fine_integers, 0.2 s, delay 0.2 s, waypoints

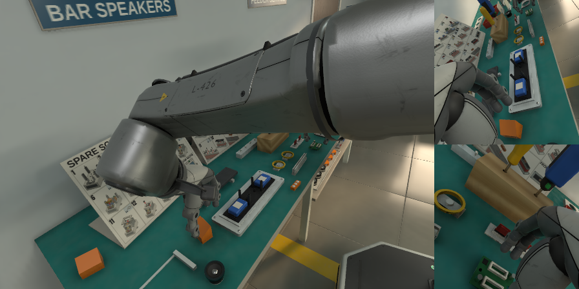R 452 -213 45, 2 0 -100, 99 -17 2, 57, tips 13 14 134, 26 87 135, 6 87 135, -11 43 71. L 566 486 218, 0 0 -100, -21 98 0, 66, tips 12 -10 134, 26 -92 135, 7 -92 135, -11 -44 71. Base. Camera 347 744 565, 48 -73 -49, -86 -49 -11
45171,-21310,4527,23910,20198,173,5716,1261,1410,13390,2552,8747,13533,636,8746,13531,-1066,4329,7113,56618,48591,21786,3236,-31223,60,6619,1192,-975,13363,2570,-9202,13514,665,-9225,13538,-1056,-4372,7134,0,0,0

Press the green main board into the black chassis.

45176,-21390,2392,23963,20256,28,5547,1248,1430,13391,2554,8640,13533,637,8725,13530,-1066,4334,7109,56625,48558,21813,3289,-31219,26,6557,1218,-980,13363,2568,-9060,13514,663,-9245,13541,-1054,-4372,7143,-27,-92,6
